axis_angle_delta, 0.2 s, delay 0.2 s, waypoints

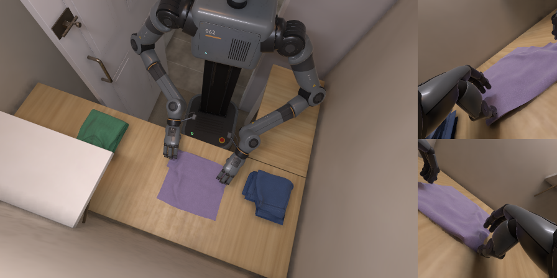R 473 -130 837, 40 9 -91, 92 2 40, 42, tips 16 15 124, 26 74 125, 6 74 125, -15 74 121. L 526 113 834, 26 -17 -95, -92 26 -30, 41, tips 15 -16 123, 26 -73 124, 6 -74 124, -15 -74 121. Base. Camera 749 6 1887, -34 1 -94, -21 98 8

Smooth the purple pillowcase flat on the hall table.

right position: 0.8 0.0 1.6; rotation: -0.06 0.97 -0.22 2.3; gripper: 3.9; thumb: 0.1 0.3 0.0; index: 0.0 0.0 0.0; middle: 0.0 -0.1 0.0; ring: 0.0 -0.1 0.0
left position: 0.7 -0.1 1.7; rotation: 0.30 0.93 0.22 2.4; gripper: 3.9; thumb: 0.2 -0.3 0.0; index: 0.0 0.0 0.0; middle: 0.0 0.0 0.0; ring: 0.0 0.1 0.0
base: 0.0 0.0 0.0
